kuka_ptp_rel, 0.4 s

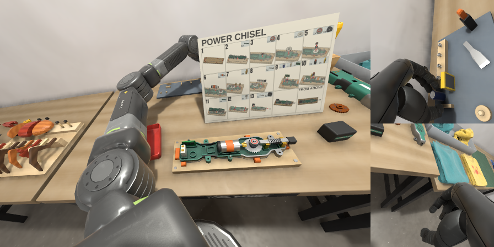R joints 109 68 -58 125 -94 97 -139, 432 -274 154, 2 -9 -100, 98 20 0, 18, tips 15 24 124, 15 70 125, 6 43 74, -10 41 66, -22 39 59. L joints 102 68 -78 62 87 -59 -22, 618 581 38, 9 19 -98, -98 18 -5, 28, tips 15 -25 124, 24 -67 125, 7 -68 126, -10 -40 66, -21 -39 59. Torso joints 158. Base. Head 54 39. Camera 143 70 377, 32 63 -71, 80 -58 -16

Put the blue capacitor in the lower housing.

R: GRIP(17.3)
L: PTP_REL {A1 -0.35, A2 0.10, A3 -0.06, A4 0.38, A5 -0.08, A6 0.37, A7 0.32}
L: GRIP(4.0)
L: SET_thumb({thumb_x 1.8, thumb_y -18.0, thumb_z -5.0})
L: SET_index({index_x -1.2, index_y 8.8, index_z -2.3})
L: SET_middle({middle_x -1.0, middle_y 9.3, middle_z -3.7})
L: SET_ring({ring_x 0.0, ring_y 0.0, ring_z -2.7})
L: SET_little({little_x 0.3, little_y 0.0, little_z -3.1})
